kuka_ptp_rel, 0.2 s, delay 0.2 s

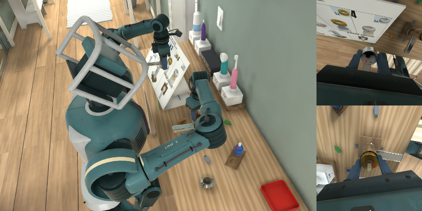R joints 100 -11 -101 75 -77 80 -29, 394 143 139, 0 0 -100, -92 -40 0, 48. L joints -20 87 48 126 106 -115 41, 288 388 263, -1 0 -100, 6 -100 0, 44. Torso joints 432. Base. Camera 163 -657 1062, 5 70 -71, 98 -16 -9

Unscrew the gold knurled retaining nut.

R: PTP_REL {A1 -1.08, A2 0.17, A3 1.24, A4 -0.03, A5 -1.40, A6 1.11, A7 -23.95}
R: GRIP(37.8)
L: GRIP(34.1)
